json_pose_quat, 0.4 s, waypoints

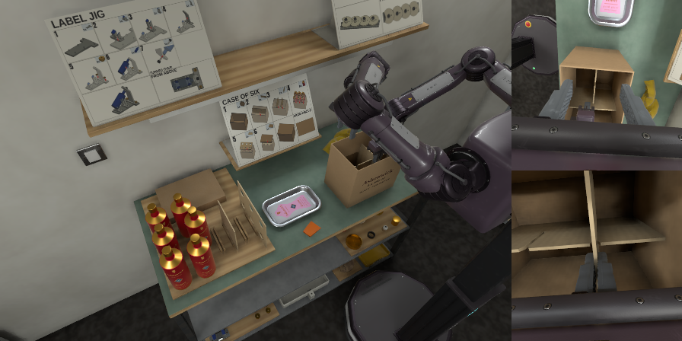R 468 -14 165, -1 -1 -100, 1 -100 1, 3. L 483 189 411, -1 0 -100, 100 1 -1, 60. Base. Camera -192 861 1214, 61 -27 -75, -44 -90 -4
{"right": {"position": [0.468, -0.014, 0.165], "rotation": [0.003, 1.000, 0.006, -0.003], "gripper": 0.003}, "left": {"position": [0.483, 0.189, 0.411], "rotation": [0.001, -0.703, -0.711, 0.003], "gripper": 0.060}, "base": [0.000, 0.000, 0.000]}

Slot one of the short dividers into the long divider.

{"right": {"position": [0.468, -0.014, 0.154], "rotation": [0.003, 1.000, 0.007, -0.003], "gripper": 0.000}, "left": {"rotation": [0.001, -0.703, -0.712, 0.002]}}
